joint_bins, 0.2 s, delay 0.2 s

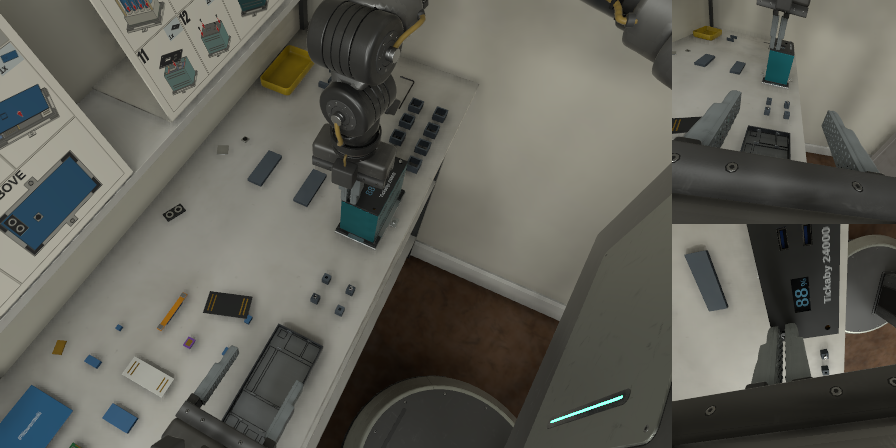R joints 88 26 -102 114 -79 -7 78, 445 -169 964, 0 0 -100, -98 -18 0, 5. L joints 52 60 -103 114 7 25 -135, 381 135 983, 12 -98 -14, -99 -12 0, 84. Torso joints 834. Base. Camera 239 205 1585, 27 -43 -86, -83 -56 2

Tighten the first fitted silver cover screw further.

128 128 128 128 128 128 128 47 128 128 128 128 128 128 128 194 128 128 128 128
